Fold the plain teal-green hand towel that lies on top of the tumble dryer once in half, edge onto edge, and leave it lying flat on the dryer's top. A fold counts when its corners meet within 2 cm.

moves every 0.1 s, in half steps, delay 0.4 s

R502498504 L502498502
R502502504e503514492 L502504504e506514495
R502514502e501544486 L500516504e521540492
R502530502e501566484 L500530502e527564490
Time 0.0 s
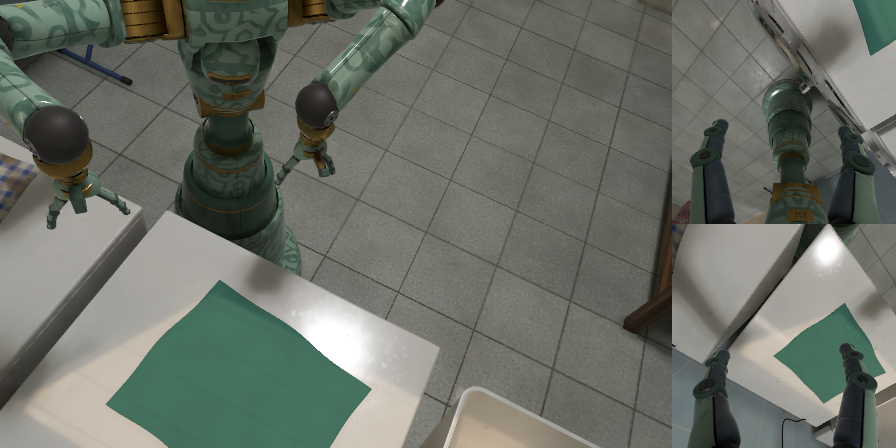C556 R439677362500600500594500533083t500451596i500549597e399643410 L517697404500600500406500467083t500550596i500451597e553624447

R502544502e501578484 L502542502e529578490
R500552502e501582484 L502552502e527584486
R500544502e503570486 L502546502e521574488
R502536504e505558488 L502538502e515562491
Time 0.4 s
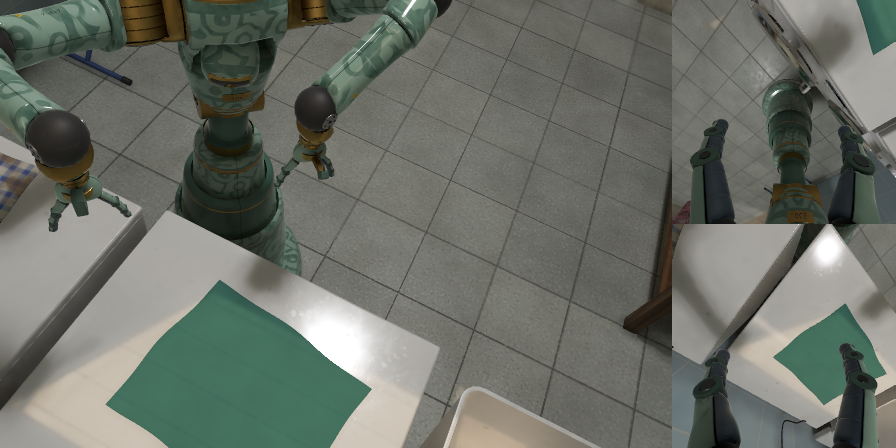C556 R439679362500600500594500533083t500450596i500549597e398648409 L517699404500600500406500467083t500550596i500451597e555628446

R502534504e505554488 L502536504e513560493
R502540504e505560488 L500540504e515568491
R502540504e507562489 L500540502e515570489
R500536502e507558489 L502536502e513564491
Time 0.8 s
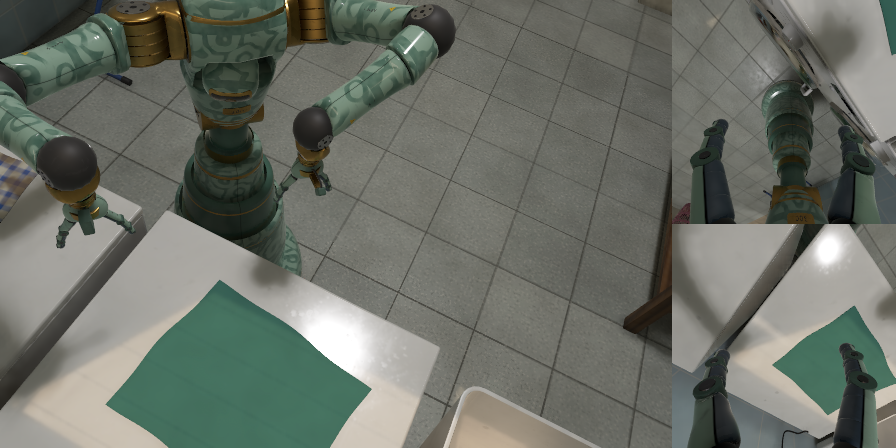C556 R439690362500600500594500533083t500450596i500549597e398664406 L517710404500600500406500467083t500550596i500451597e561645444

R500534504e507554489 L502534504e515568491
R502528504e507544491 L500530504e515570491
R502516504e507530493 L500518504e511562493
L502504504e506540495
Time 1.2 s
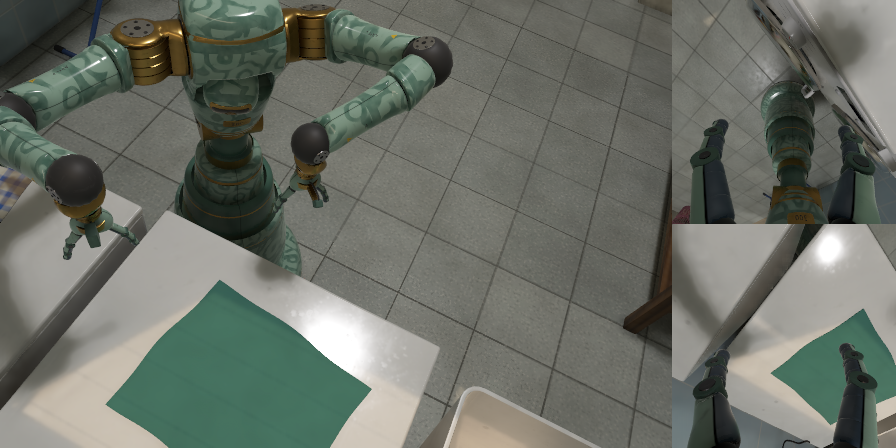C556 R439699362500600500594500533083t500450596i500549597e398678405 L517719404500600500405500467083t500550596i500451597e564659443

hold
hold
hold
hold
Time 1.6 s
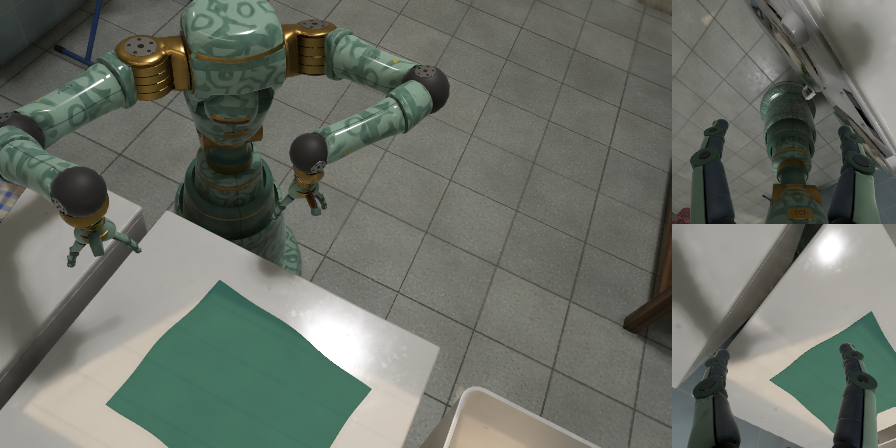C556 R439704362500600500594500533083t500450596i500549597e399687403 L517725404500600500406500467083t500550596i500451597e567673441

hold
Le504520496
Le505536492
R510498503496496504500t500507500i500490500 L503494488496496502500t500492500i500511500
R526500500491486509500t500512500i500488500 L506484456485486507500t500488500i500512500
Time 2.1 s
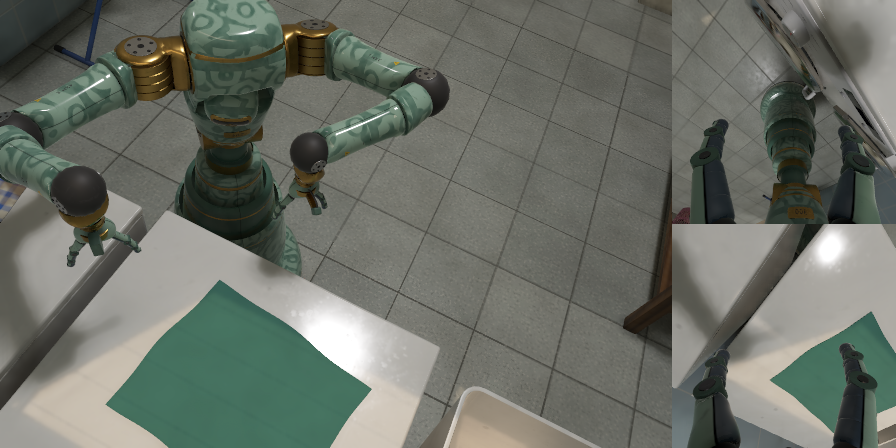C556 R439704362500600500594500533083t500450596i500549597e399687403 L517724404500600500406500467083t500550596i500451597e568675441

R540504499487478515500t500511500i500489500e525486484 L506478430479480510500t500489500i500511500e498502496
R548508498485476517500t500509499i500490499e527478484 L509478416475476510500t500491499i500510499e487506485
R552512496485476517500t500507500i500489500e532478483 L510482408475476510500t500493500i500511500e480508478
R554516496485476517500t500506500i500490500e536478483 L508486404475476512500t500494500i500510500e476510474
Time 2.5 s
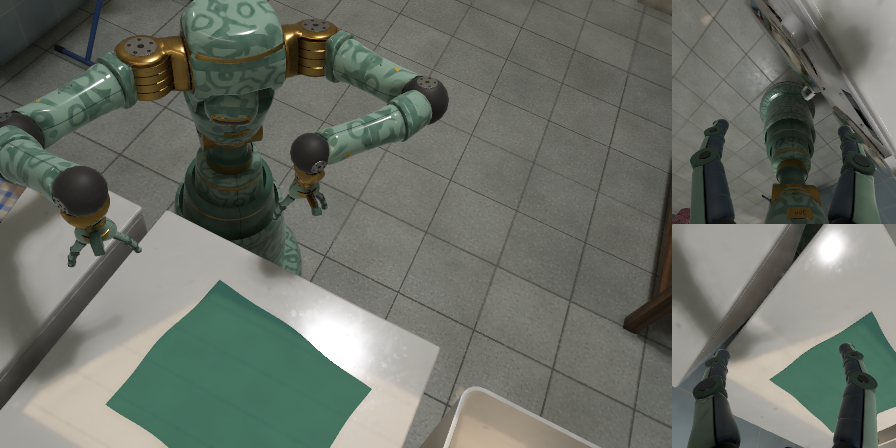C556 R440704362499600499594501534083t500452597i500547597e399687403 L517724403500600499406499466083t500548597i500453597e568679440

R554518496482476519500t500505500i500495500e538476483 L508488402473474512500t500495500i500505500e472512474
R554522498482474519500t500506500i500497500e542484481 L510492402473474510500t500494500i500503500e466512471
R554526498485474517500t500498500i500494499e542496481 L510498402475476510500t500501500i500507499e467520467
R552530496485476517500t500511499i500476494 L508502404475476512500t500489499i500525493e461548465
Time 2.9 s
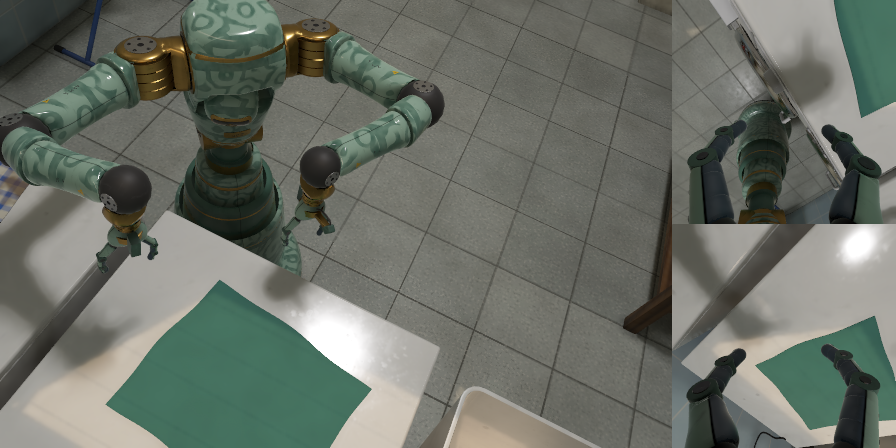C556 R450706361488598487586517549057t500465596i500533597e405683400 L519720384493598481414485452057t500535596i500467597e566680437

R550532498484476519500t500502500i500499500 L508506408473476512500t500499500i500501500e455564460
R548532498484476519500t500503500i500505501 L507514414473476512500t500498500i500495501e452562468
R544534498485474517500i500512502 L507516420473474510500e444560471
R540536499483474517500 L506520428475474510500i500493501e438554473
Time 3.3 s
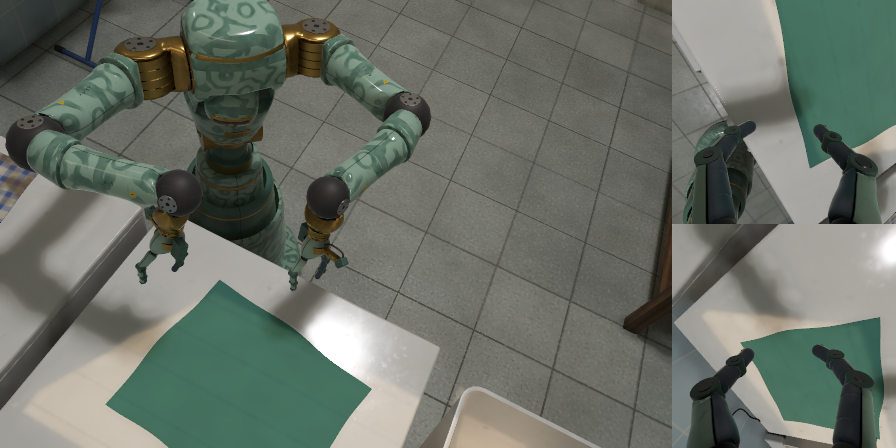C556 R462711359479594472571535561045t500471597i500527597e413680396 L520718361491592461426468441045t500529597i500474597e559683431

R536536501485476517500 L505526438475476510500e438554479
R528534500485478515500 L504528450475478510500e439554485
R520526502489482513500 L502526470481482508500e451544490
R510512503 L501512490
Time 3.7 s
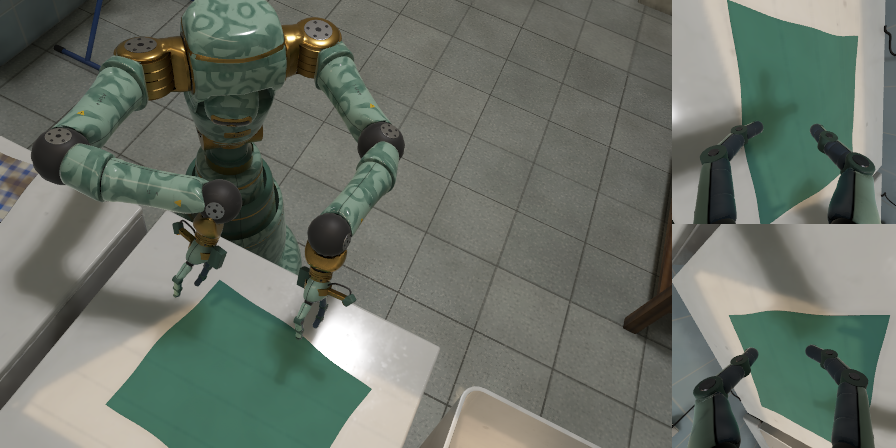C556 R472719358473586456553551568039t500474597i500524597e423681392 L522720341492581442442449437039t500527597i500477597e549696424

R502502502498498502500
L502496504
hold
hold
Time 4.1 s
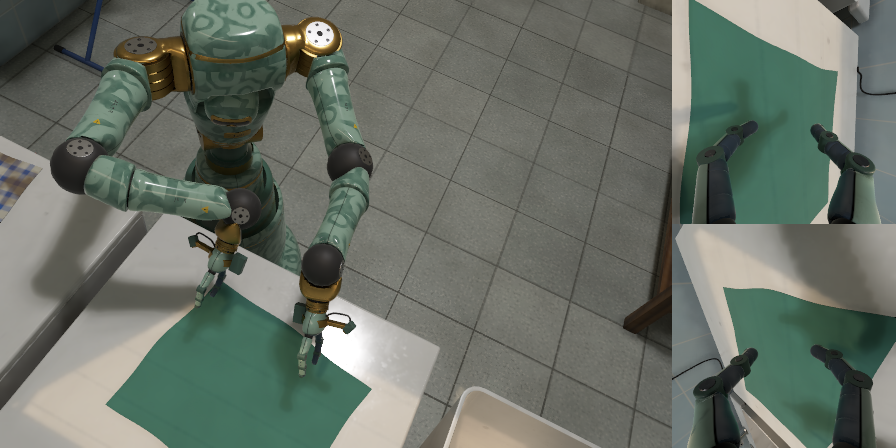C556 R479726357472577443534564569042t500474597i500526597e429684391 L523726329497570429457435438042t500527597i500474597e537707421

hold
R500496504 L501496508
hold
hold
hold
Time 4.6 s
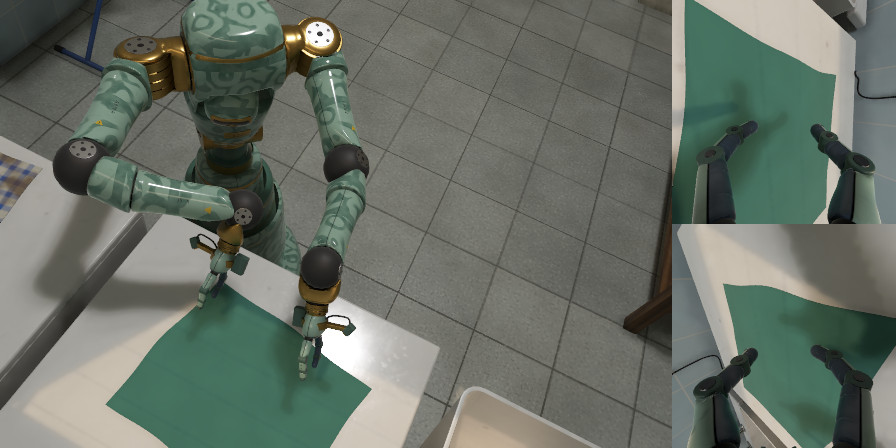C556 R479727357472576442533565569042t500474597i500526597e429684391 L523727328498570428457434438042t500527597i500474597e537707421

R503518506 L501518508
R505538510 L503538512e495532508
R503540508 L503538510e490532505
R502532504 L501532506e486524503
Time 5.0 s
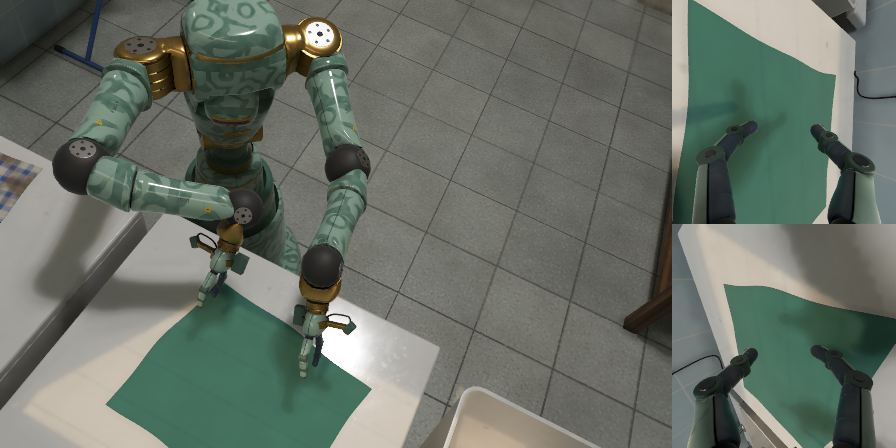C556 R479727357472576442533565569042t500474597i500526597e429684391 L523726329498569428457434438042t500527597i500474597e537708421

R500524504 L500522504e486516501
R500516502 L500514504e488508499
L500508504
R500502504 L500504506
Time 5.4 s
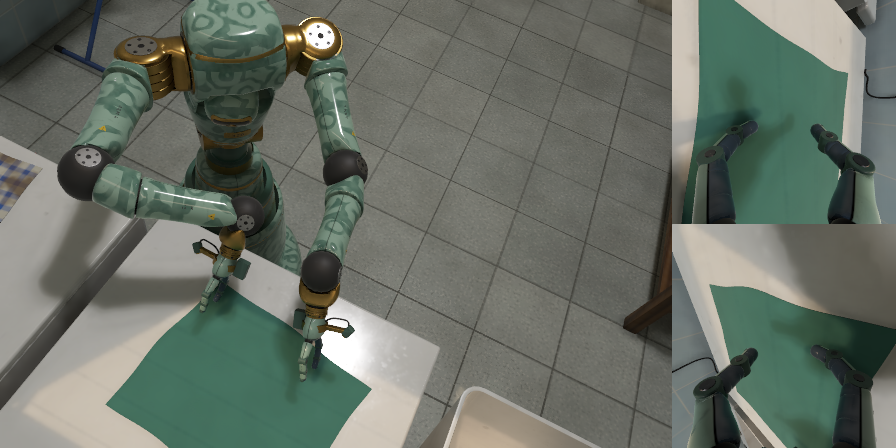C556 R480734358472576442533565569042t500474597i500526597e430687390 L524734330498570428457434438042t500527597i500474597e537713422

R499502512i500504501 L501502514i500496500
R498500522i500505501 L502500526502500502500
R497500534i500507501 L503500542504500502500i500493501e512538521
R496500544i500508501 L502498554504502502500i500492501e510550529
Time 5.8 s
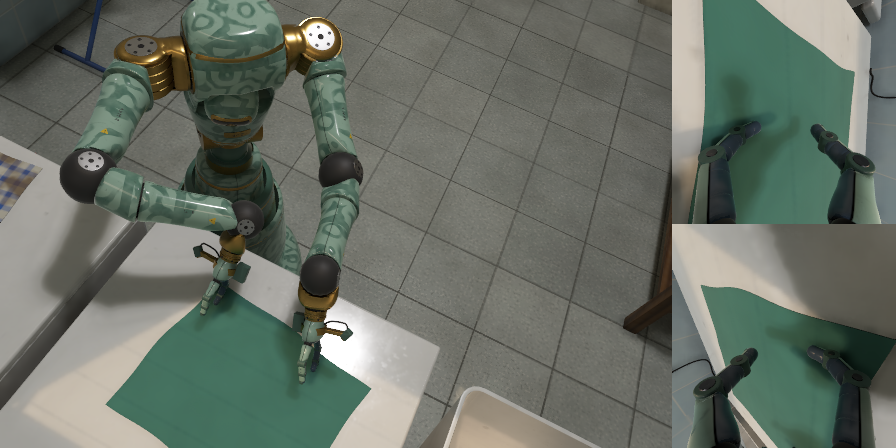C556 R480737358472576442533565569039t500474597i500523596e431689390 L524737330498569428457434438039t500527597i500477596e535716423

R494500552i500509501 L503500562504502504500i500491501e509554533
R493500556i500510501 L505500565506502504500i500491500e503554534
R493500556e504490500 L505500567506502504500i500490500e493552534
R496500554i500511501e510478501 L503500566506502504500i500490500e485550535
